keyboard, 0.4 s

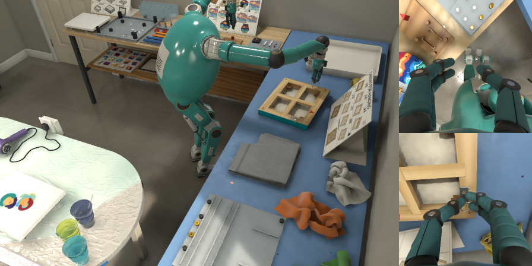R 588 1134 1664, 0 100 0, 56 0 83, 2, tips 0 -9 145, 12 8 146, -12 13 146. L 142 975 2105, 0 100 1, 28 1 -96, 40, tips 0 29 146, 12 -28 147, -12 -28 147. Base. Camera 2027, -4 67 74, 100 7 0

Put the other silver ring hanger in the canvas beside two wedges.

R> d3 f14 w6 k1 q1 l2 x2
